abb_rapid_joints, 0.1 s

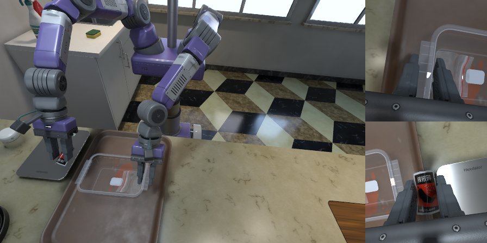R joints 13 60 9 61 141 -37 13, 684 -256 120, 41 -1 -91, -1 -100 0, 33. L joints -6 80 14 51 113 -34 51, 706 5 58, 52 -4 -85, -2 -100 4, 25. Torso joints 313. Camera 954 107 603, -69 0 -72, -7 99 7
T_ROB_R: MoveAbsJ [12.8,59.8,9.3,61.3,141.2,-37.0,13.5], vmax, fine, tool0;
T_ROB_R: g_MoveTo 32.5;
T_ROB_L: MoveAbsJ [-5.7,80.0,14.4,51.4,113.5,-34.1,51.1], vmax, fine, tool0;
T_ROB_L: g_MoveTo 24.7;
Set_torso [313.2];

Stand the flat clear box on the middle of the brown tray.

T_ROB_L: MoveAbsJ [-5.6,80.4,14.2,51.2,113.3,-33.6,51.3], vmax, fine, tool0;
T_ROB_L: g_MoveTo 51.7;
